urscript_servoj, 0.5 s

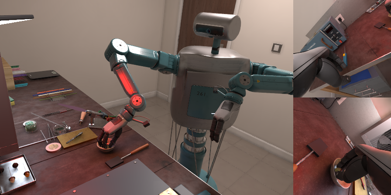R joints -46 123 24 115 41 -72 114, 502 -462 23, 3 -26 -96, 72 -67 21, 11, tips 16 32 124, 21 56 125, 4 58 125. L joints 107 18 -91 101 61 -66 60, 536 -40 147, 8 -4 -100, -86 50 -9, 25, tips 15 -27 124, 21 -66 125, 4 -67 126. Torso joints 255. Camera 1238 -266 569, -92 -6 -39, -9 99 7
servoj([-0.8093, 2.1487, 0.4268, 1.9994, 0.7076, -1.2480, 1.9932]) # right
rq_move(226) # right
set_thumb([0.016, 0.032, 0.124]) # right
set_index([0.021, 0.056, 0.125]) # right
set_middle([0.004, 0.058, 0.125]) # right
servoj([1.8652, 0.3135, -1.5872, 1.7568, 1.0684, -1.1509, 1.0538]) # left
rq_move(189) # left
set_thumb([0.015, -0.027, 0.124]) # left
set_index([0.021, -0.066, 0.125]) # left
set_middle([0.004, -0.067, 0.126]) # left
set_torso([0.255])

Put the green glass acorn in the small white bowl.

rq_move(185) # right
set_thumb([0.015, 0.023, 0.124]) # right
set_index([0.021, 0.067, 0.126]) # right
set_middle([0.004, 0.067, 0.125]) # right
rq_move(188) # left
set_thumb([0.016, -0.027, 0.124]) # left
set_index([0.021, -0.067, 0.125]) # left
